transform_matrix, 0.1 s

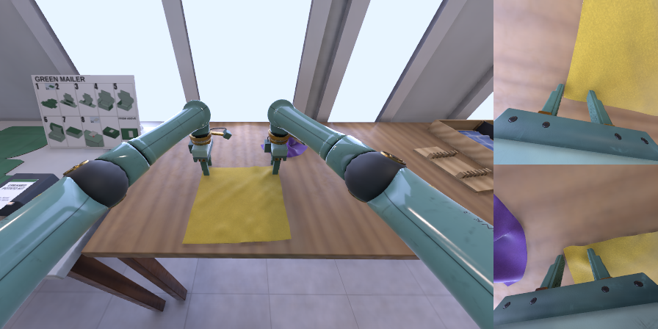R 684 -105 19, -1 0 -100, -100 -1 1, 44. L 679 148 19, -1 0 -100, -100 0 1, 44. Base. Head 0 42. Camera 220 0 448, 74 0 -67, 0 -100 0
right matrix: 0.005 -1.000 -0.014 0.684 -1.000 -0.005 -0.001 -0.105 0.001 0.014 -1.000 0.019; gripper: 0.044
left matrix: 0.001 -1.000 -0.012 0.679 -1.000 -0.001 0.000 0.148 0.000 0.012 -1.000 0.019; gripper: 0.044
base: 0.000 0.000 0.000
head: 0.000 0.732

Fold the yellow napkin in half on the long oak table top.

right matrix: 0.005 -1.000 -0.021 0.684 -1.000 -0.005 -0.001 -0.105 0.001 0.021 -1.000 0.012
left matrix: 0.001 -1.000 -0.011 0.679 -1.000 -0.001 0.000 0.148 0.000 0.011 -1.000 0.012
head: 0.002 0.733
